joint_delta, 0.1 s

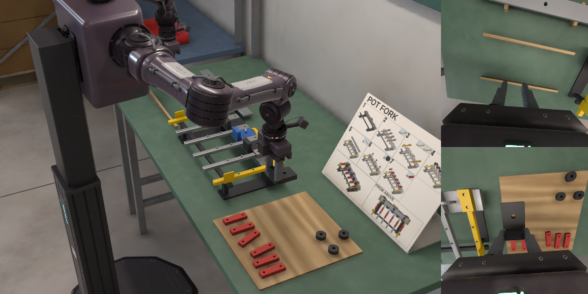R joints 90 88 -105 113 -77 -6 -62, 357 -418 145, 0 -1 -100, -7 -100 1, 39. L joints 97 76 -111 109 -76 -3 -56, 404 371 150, 0 0 -100, 1 -100 0, 31. Torso joints 858. Base. Camera -395 -1476 1084, 40 73 -55, 87 -50 -3

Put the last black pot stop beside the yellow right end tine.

R497420498520502498604490 L498500499499503499499500 T502 B500500500
